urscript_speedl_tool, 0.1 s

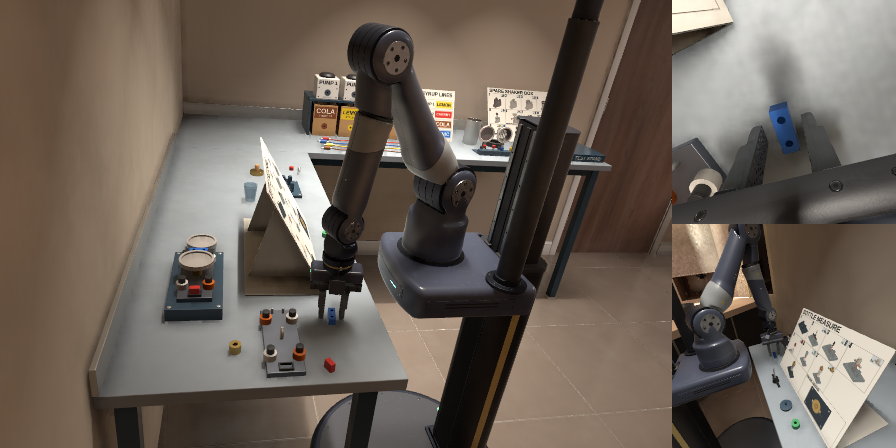R 61 657 923, 0 100 1, 100 0 5, 35. Base. Camera 676, 5 43 90, 99 -11 0

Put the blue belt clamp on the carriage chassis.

speedl(in_tool([0.004, -0.004, 0.012, 0.00, 0.00, 0.00]), a=5)
rq_move(174)
set_base([0.000, 0.000, 0.00])
